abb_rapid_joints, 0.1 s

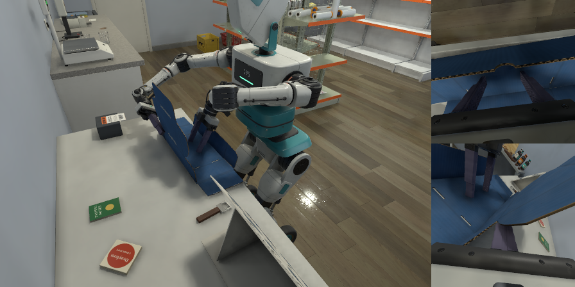R joints 73 52 -94 69 -21 73 -144, 493 -170 854, -10 93 -36, 75 31 58, 0. L joints 97 -8 -111 111 62 -82 124, 369 -72 799, 49 0 -87, 0 100 0, 85. Torso joints 289. Base. Camera 748 871 1522, -38 -72 -58, -88 47 -1
T_ROB_R: MoveAbsJ [72.5,52.5,-93.6,68.8,-20.5,72.8,-144.1], vmax, fine, tool0;
T_ROB_R: g_MoveTo 0.0;
T_ROB_L: MoveAbsJ [96.6,-7.6,-111.2,110.7,62.5,-82.4,124.4], vmax, fine, tool0;
T_ROB_L: g_MoveTo 85.2;
Set_torso [289.1];
Set_base [0.0,0.0,0.0];

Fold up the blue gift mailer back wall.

T_ROB_R: MoveAbsJ [72.0,54.0,-92.9,71.2,-21.6,71.9,-147.3], vmax, fine, tool0;
T_ROB_L: MoveAbsJ [94.9,-7.9,-112.8,109.1,62.2,-80.6,123.9], vmax, fine, tool0;
Set_torso [287.7];
Set_base [-0.1,0.0,0.0];
